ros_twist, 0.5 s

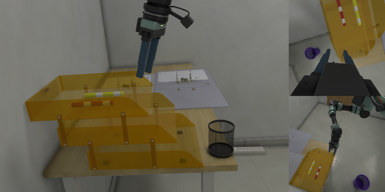R 482 156 315, 23 16 -96, 40 -92 -6, 44. Camera -29 594 506, 71 -60 -37, -67 -74 -9

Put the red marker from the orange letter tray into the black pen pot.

twist: {linear: {x: 0.179, y: 0.031, z: -0.091}, angular: {x: 0.15, y: -0.36, z: 0.52}}
gripper: {position: 0.044}
